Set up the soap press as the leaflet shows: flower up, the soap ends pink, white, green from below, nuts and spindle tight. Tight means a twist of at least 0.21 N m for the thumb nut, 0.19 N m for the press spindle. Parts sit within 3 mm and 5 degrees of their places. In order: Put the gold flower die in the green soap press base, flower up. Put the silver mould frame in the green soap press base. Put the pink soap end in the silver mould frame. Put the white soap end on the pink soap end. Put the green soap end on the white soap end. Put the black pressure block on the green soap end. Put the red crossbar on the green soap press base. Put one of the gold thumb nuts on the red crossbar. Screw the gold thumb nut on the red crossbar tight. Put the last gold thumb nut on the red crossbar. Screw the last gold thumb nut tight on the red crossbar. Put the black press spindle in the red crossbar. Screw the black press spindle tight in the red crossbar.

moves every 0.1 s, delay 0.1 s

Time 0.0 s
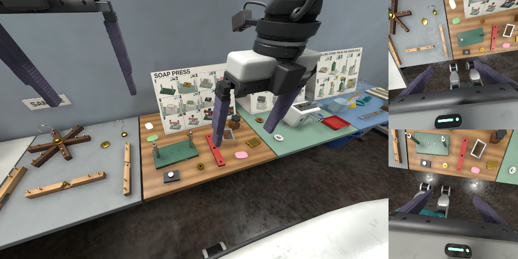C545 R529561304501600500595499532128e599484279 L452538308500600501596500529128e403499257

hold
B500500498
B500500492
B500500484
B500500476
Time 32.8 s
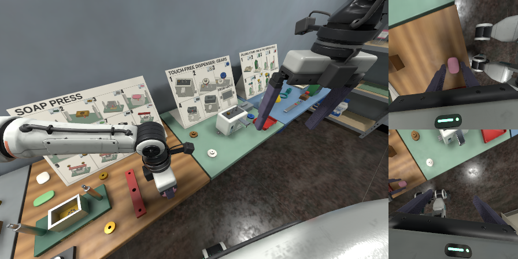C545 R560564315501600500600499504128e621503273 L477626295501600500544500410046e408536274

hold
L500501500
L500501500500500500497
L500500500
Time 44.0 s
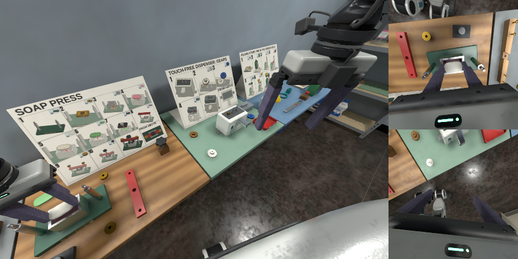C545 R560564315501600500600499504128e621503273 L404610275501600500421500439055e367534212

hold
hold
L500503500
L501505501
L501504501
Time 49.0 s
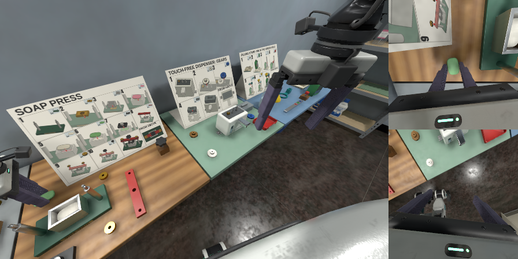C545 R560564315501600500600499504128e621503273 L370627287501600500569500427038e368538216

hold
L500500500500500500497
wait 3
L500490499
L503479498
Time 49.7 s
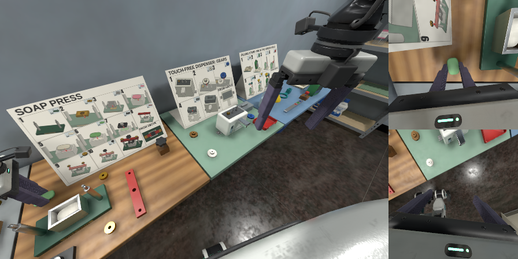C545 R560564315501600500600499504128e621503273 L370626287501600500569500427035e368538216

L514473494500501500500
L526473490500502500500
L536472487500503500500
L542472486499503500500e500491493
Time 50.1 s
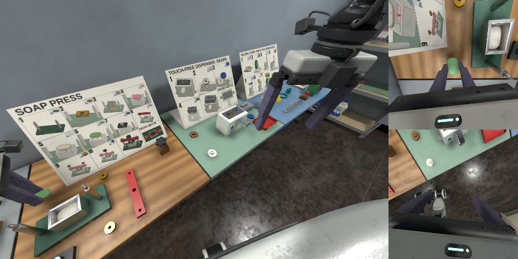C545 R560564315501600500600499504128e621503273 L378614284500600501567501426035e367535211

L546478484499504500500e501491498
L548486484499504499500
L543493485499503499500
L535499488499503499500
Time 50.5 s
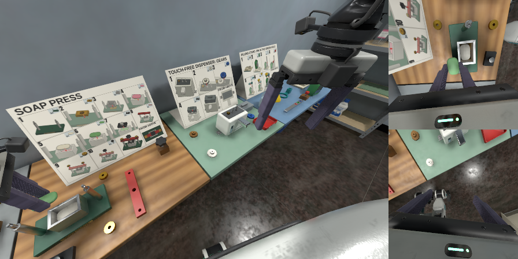C545 R560564315501600500600499504128e621503273 L398606278500600501563501422035e367532210

L523506492
L512511496
L504509498
L501504499
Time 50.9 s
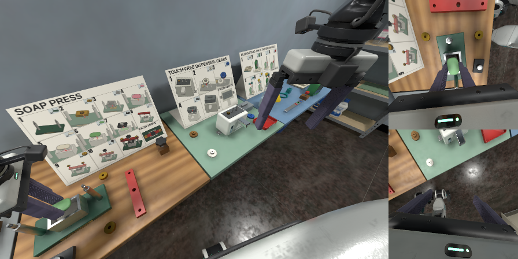C545 R560564315501600500600499504128e621503273 L406608274500600500561500421035e368533212

hold
hold
hold
L499505501
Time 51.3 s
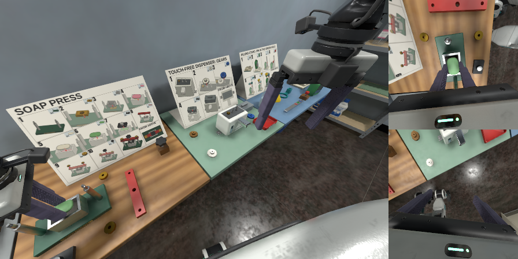C545 R560564315501600500600499504128e621503273 L407609274500600500561500421035e368533212

L499508501501500500500
L500506500
L501502500500500500510
L500500501
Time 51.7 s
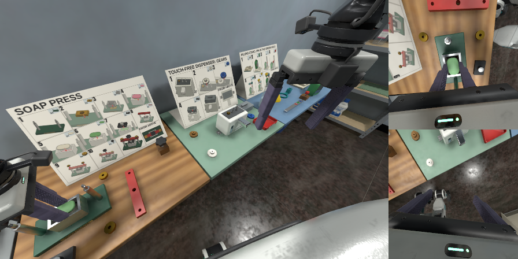C545 R560564315501600500600499504128e621503273 L406611275501600500561500421035e367534212

hold
hold
L500499500
hold
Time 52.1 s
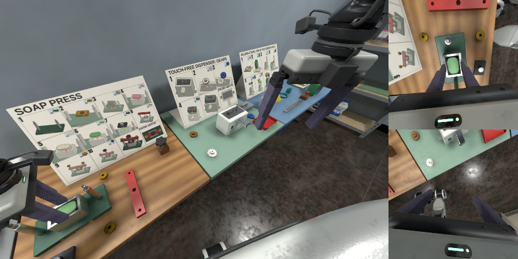C545 R560564315501600500600499504128e621503273 L406611275500600500561500421045e368534212

hold
hold
L501494497
L502488493499497501497
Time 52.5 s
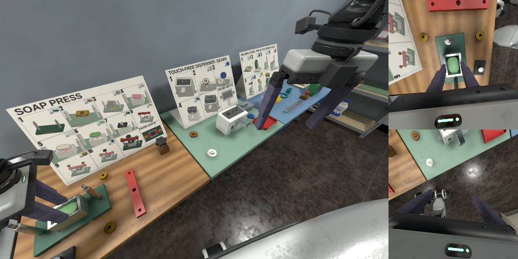C545 R560564315501600500600499504128e621503273 L406610274500600500561500421045e368534211

L504489483497490504500
L506494472493483507500
L508498466489475509500e502492513
L510500463486471509497e503491519
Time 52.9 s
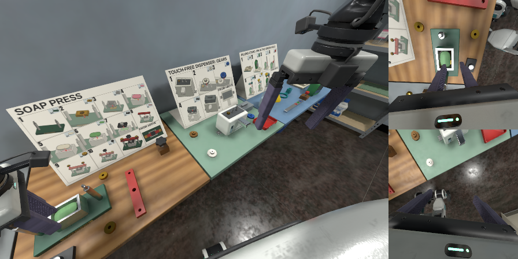C545 R560564316501600500600499504128e621503273 L409607264492599490579500439042e368532213

L510505462485472508500
L510510465486475506500
L507513476491484503500
L504513487496494501500
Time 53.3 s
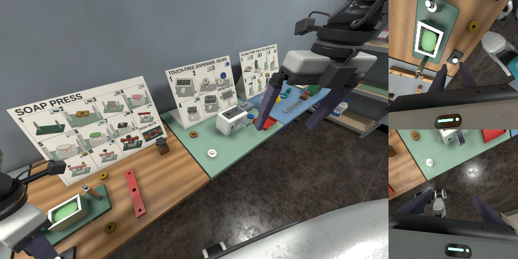C545 R560564315501600500600499504128e621503273 L414611250491595469595500470039e368532218

L502508494499498500500
hold
hold
hold
L500506501
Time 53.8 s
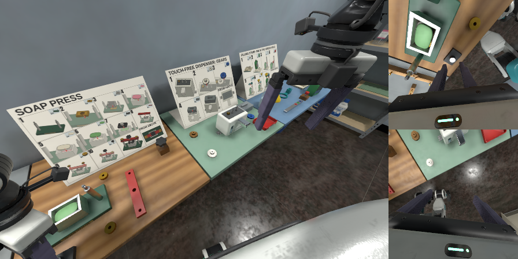C545 R560564315501600500600499504128e621503273 L414613249491594468596499472039e368533218

L500513502
L500515502
L500515501
L500513501
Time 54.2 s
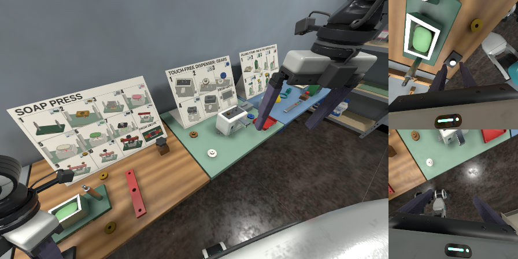C545 R560564315501600500600499504128e621503273 L414618249491594467596499472039e369535220

L500511501
L499507500
hold
hold
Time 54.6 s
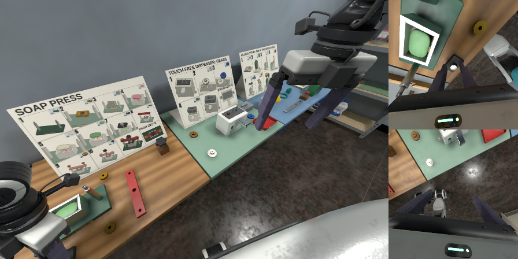C545 R560564315501600500600499504128e621503273 L414622249491594468596499472039e369536221

L500500500500500500461
hold
hold
hold
hold
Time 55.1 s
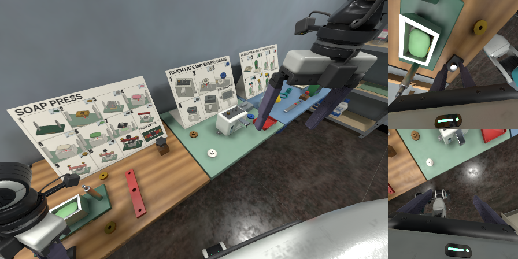C545 R560564315501600500600499504128e621503273 L414622249491594468596499472021e369536221

hold
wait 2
L501492500
L500483502
L498475508500499500500e501488500
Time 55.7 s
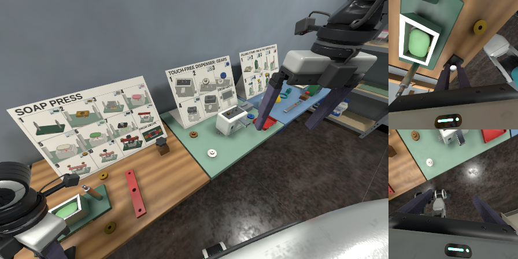C545 R560564315501600500600499504128e621503273 L414620249491594468596499472021e369535220

L496469516500498500500e503485505
L495467523500496500500
L494469529500494500500
L492477535499493500500
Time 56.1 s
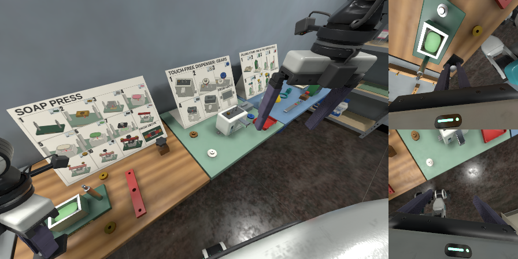C545 R560564315501600500600499504128e621503273 L412606258493594468597499477021e370529223

L490487538500493500500
L492496534500494501500
L494501527501496501500
L495507517e504498510
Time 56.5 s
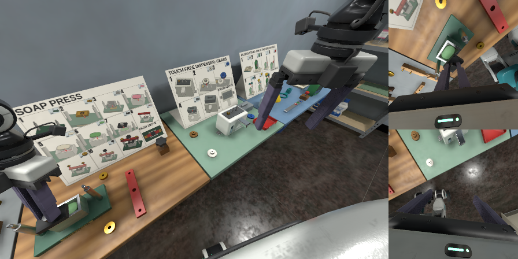C545 R560564315501600500600499504128e621503273 L409601273496594466599499486021e373528233

L497510508
L498508502
hold
L499501500
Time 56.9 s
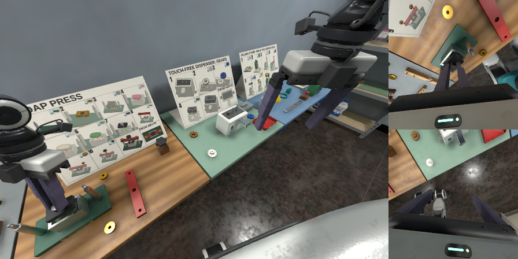C545 R560564315501600500600499504128e621503273 L407605276496594467599500487021e373528234

hold
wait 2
L500500500
L500501500
L500503500
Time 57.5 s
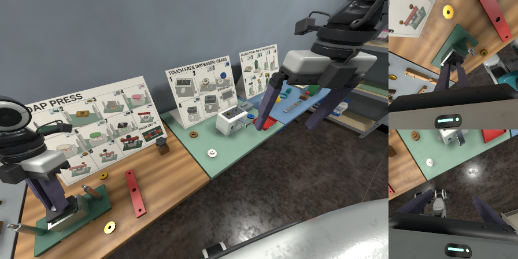C545 R560564315501600500600499504128e621503273 L407605276496594467599500487021e373528234

L500504500
L500504500
L500504500
L500504500
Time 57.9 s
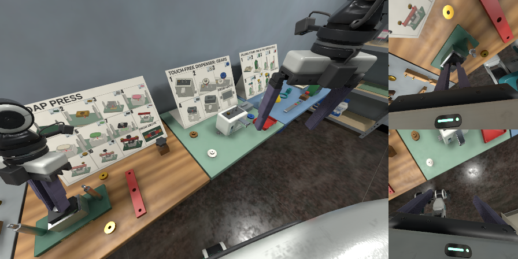C545 R560564315501600500600499504128e621503273 L407607276496594467599500487021e373529234

L500504500
L500504500
L500505500
hold
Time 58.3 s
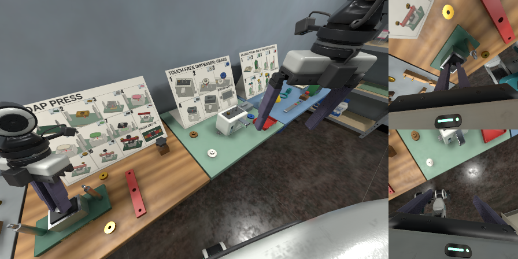C545 R560564315501600500600499504128e621503273 L407609276496594467599500487021e373530234

L500502500
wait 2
L500501500500499500516
L500500500
hold
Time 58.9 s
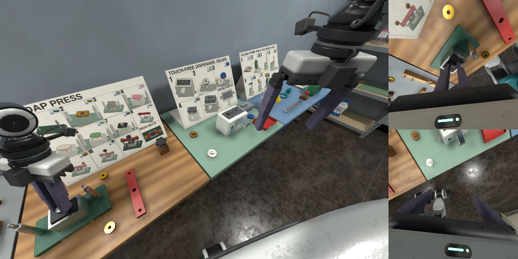C545 R560564315501600500600499504128e621503273 L407609276496594467599500488022e373530235

hold
hold
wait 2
L500491500
L501483501
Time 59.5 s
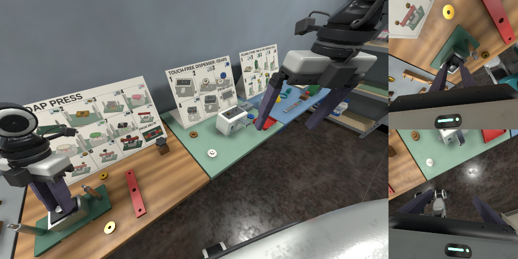C545 R560564315501600500600499504128e621503273 L407608276496594467599500488037e373529234

L508483500501499499500
L517488500502496499509
L530497501505489500500
L542506504508484500500e503497506
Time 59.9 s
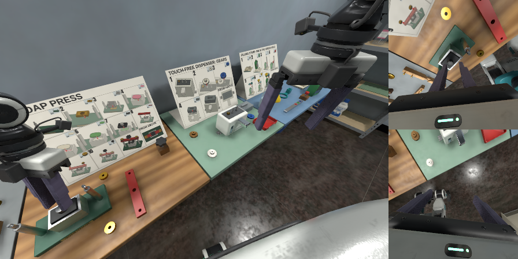C545 R560564315501600500600499504128e621503273 L413602277498595470600499493037e374528234

L547511508510479501500e505496510
L548513514512476501500e507497514
L545514522513475502500
L540514529512476503500
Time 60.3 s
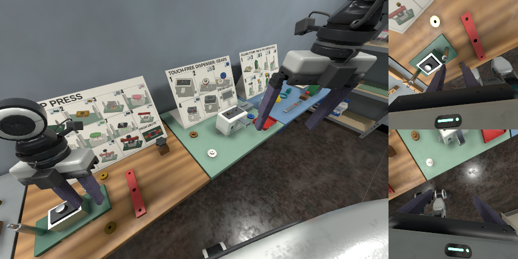C545 R560564315501600500600499504128e621503273 L433607282503599486597501525046e377526242

L534514532510480503500
L527515531508484502500
L517517521505491501500
L507517510
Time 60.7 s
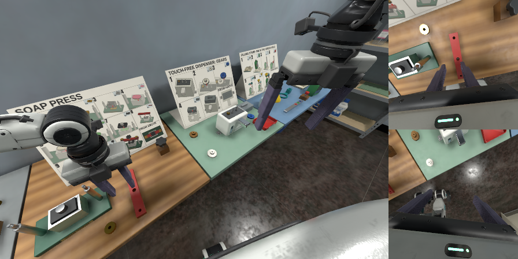C545 R560564315501600500600499504128e621503273 L446614295500600499586500551046e385528254

L502511503
hold
hold
hold
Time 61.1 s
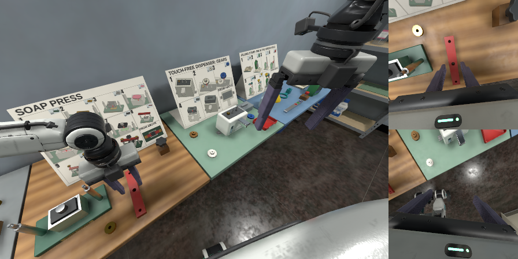C545 R560564315501600500600499504128e621503273 L447617297500600500586500551046e386529255

L500506500500499500500
L500513499e501503502
L500516500
L500515501
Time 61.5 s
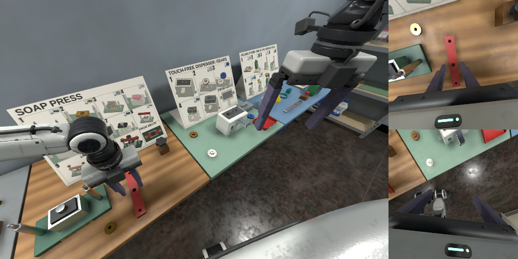C545 R560564315501600500600499504128e621503273 L447622297500600500585500552046e386530256

L500513500
L500511500
L500507500
L500503500
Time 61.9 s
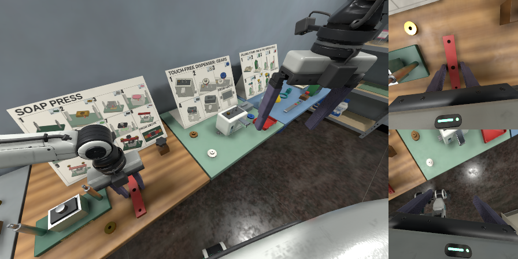C545 R560564315501600500600499504128e621503273 L447627297500600500585500552046e387533257

hold
hold
L500501500500500500460
L500500500500500500460
L500500500500500500460
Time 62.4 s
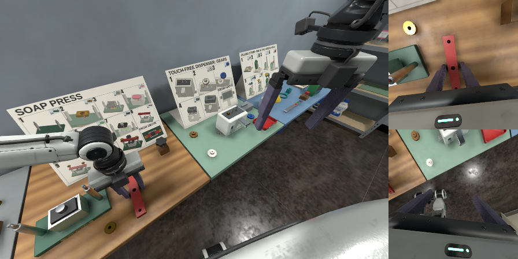C545 R560564315501600500600499504128e621503273 L447627297500600500585500552046e387533257

hold
L500500500500500500469
hold
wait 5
L500491500
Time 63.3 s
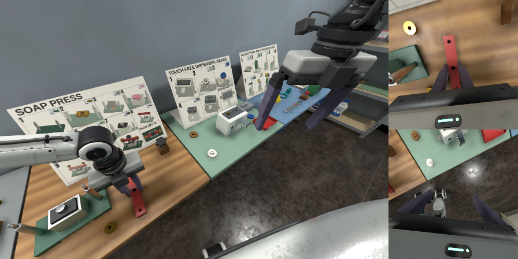C545 R560564315501600500600499504128e621503273 L447627297500600500585500552030e387533257

L498481498500502500500
L491471491501510500500
L484464483501519500500e484481475
L479464480500528500500e481483469
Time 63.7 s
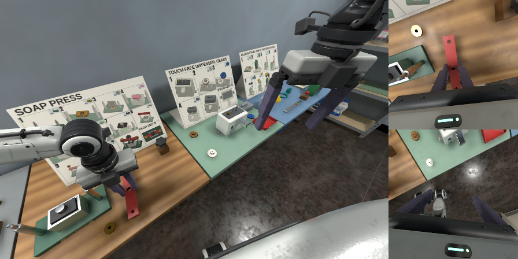C545 R560564315501600500600499504128e621503273 L444616292500600501592499538030e382528250

L477467479499535501500e481488467
L478471479500538501500e484491467
L479473479500539500500e486493467
L479475479499539500500e487498468
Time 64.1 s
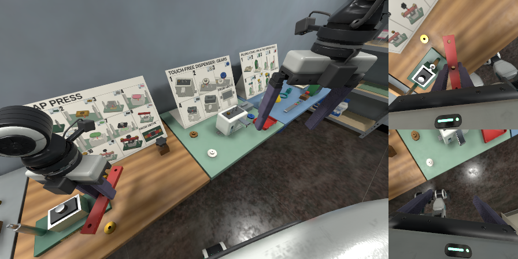C545 R560564315501600500600499504128e621503273 L434603282501600501599499483030e375524235

L477476481500538501500e488500467
L469476486500536501500e489503465
L462477491499534500500e490505464
L458484497499527500500e492507468
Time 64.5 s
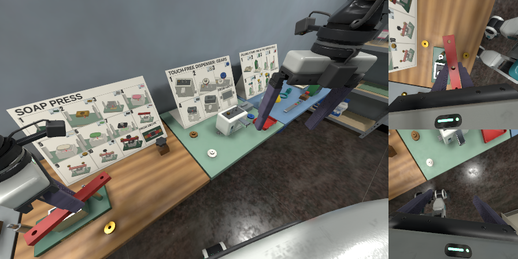C545 R560564315501600500600499504128e621504273 L421593274501600500574499433030e370525219

L460492502500518501500e495507477
L470501504500509501500e497506486
L482508502e499505494
L492506502
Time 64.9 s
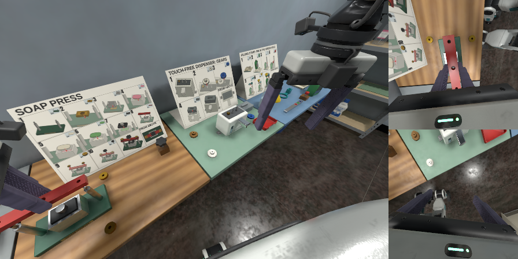C545 R560564315501600500600499504128e621503273 L407594275501600499562499421030e368528212

L497502501
hold
hold
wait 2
L501500499501501501500
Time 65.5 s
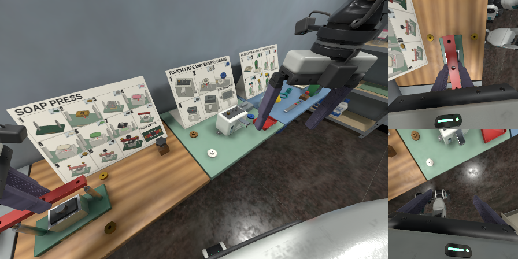C545 R560564315501600500600499504128e621503273 L406595275501600500562499421030e368529212

L501502499
L501503499
L501504500
L500504500
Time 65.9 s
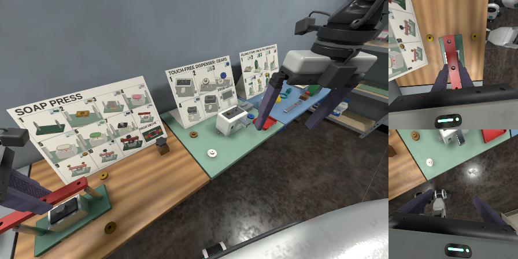C545 R560564315501600500600499504128e621503273 L407596275500600500561500421030e368530211

L500503500
L500503500
L500504500
L500505500
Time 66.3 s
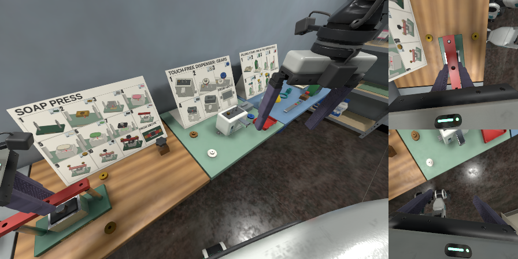C545 R560564315501600500600499504128e621503273 L407599275500600500561500421030e368530211

L500505499
L500504499
L500503500
L500504500
